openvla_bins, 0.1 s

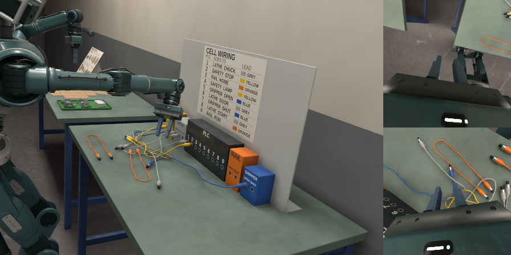R -117 26 1409, -24 95 -21, -95 -19 24, 28. L -570 -326 1710, -11 95 29, 47 31 -83, 28. Base. Camera 572, 11 -95 -29

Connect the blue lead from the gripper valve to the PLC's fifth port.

128 128 128 128 128 128 66 128 128 128 128 128 128 65 121 128 128
